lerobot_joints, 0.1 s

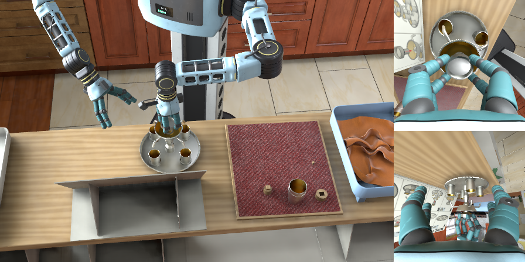R joints -66 131 41 114 140 -18 -150, 453 -79 111, 16 69 -71, -97 22 0, 112, tips 19 -66 131, 19 66 131, -19 66 131, -19 -66 131. L joints 93 36 -95 101 -88 87 -77, 465 112 150, -1 0 -100, -78 -63 1, 32, tips 19 24 130, 19 -24 131, -19 -22 131, -19 23 131. Torso joints 669. Base. Camera 1494 602 1525, -58 -22 -78, -36 93 0
{"right_j1.pos": -66.2, "right_j2.pos": 131.3, "right_j3.pos": 40.9, "right_j4.pos": 114.1, "right_j5.pos": 140.5, "right_j6.pos": -18.2, "right_j7.pos": -150.2, "right_grip.pos": 100, "right_thumb_x.pos": 18.6, "right_thumb_y.pos": -65.9, "right_thumb_z.pos": 131.1, "right_index_x.pos": 18.6, "right_index_y.pos": 65.8, "right_index_z.pos": 131.2, "right_middle_x.pos": -18.6, "right_middle_y.pos": 65.8, "right_middle_z.pos": 131.2, "right_ring_x.pos": -18.6, "right_ring_y.pos": -65.8, "right_ring_z.pos": 131.2, "left_j1.pos": 93.3, "left_j2.pos": 36.2, "left_j3.pos": -94.9, "left_j4.pos": 100.9, "left_j5.pos": -87.7, "left_j6.pos": 86.5, "left_j7.pos": -76.7, "left_grip.pos": 28, "left_thumb_x.pos": 19.2, "left_thumb_y.pos": 23.6, "left_thumb_z.pos": 130.1, "left_index_x.pos": 18.6, "left_index_y.pos": -24.3, "left_index_z.pos": 131.0, "left_middle_x.pos": -18.6, "left_middle_y.pos": -22.3, "left_middle_z.pos": 130.5, "left_ring_x.pos": -18.6, "left_ring_y.pos": 22.9, "left_ring_z.pos": 130.5, "t1.pos": 668.5, "forward.pos": 0.0, "left.pos": 0.0, "turn_left.pos": 0.0}

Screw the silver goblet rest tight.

{"right_j1.pos": -66.2, "right_j2.pos": 131.4, "right_j3.pos": 40.9, "right_j4.pos": 114.1, "right_j5.pos": 140.5, "right_j6.pos": -18.3, "right_j7.pos": -150.2, "right_grip.pos": 100, "right_thumb_x.pos": 18.6, "right_thumb_y.pos": -65.8, "right_thumb_z.pos": 131.2, "right_index_x.pos": 18.6, "right_index_y.pos": 65.7, "right_index_z.pos": 131.2, "right_middle_x.pos": -18.6, "right_middle_y.pos": 65.7, "right_middle_z.pos": 131.2, "right_ring_x.pos": -18.6, "right_ring_y.pos": -65.7, "right_ring_z.pos": 131.2, "left_j1.pos": 93.0, "left_j2.pos": 36.5, "left_j3.pos": -94.7, "left_j4.pos": 101.2, "left_j5.pos": -88.1, "left_j6.pos": 86.2, "left_j7.pos": -84.6, "left_grip.pos": 15, "left_thumb_x.pos": 18.1, "left_thumb_y.pos": 1.7, "left_thumb_z.pos": 122.1, "left_index_x.pos": 20.6, "left_index_y.pos": 11.7, "left_index_z.pos": 114.1, "left_middle_x.pos": -16.6, "left_middle_y.pos": 9.7, "left_middle_z.pos": 115.5, "left_ring_x.pos": -16.6, "left_ring_y.pos": -10.1, "left_ring_z.pos": 114.5, "t1.pos": 668.4, "forward.pos": -0.1, "left.pos": 0.0, "turn_left.pos": 0.0}
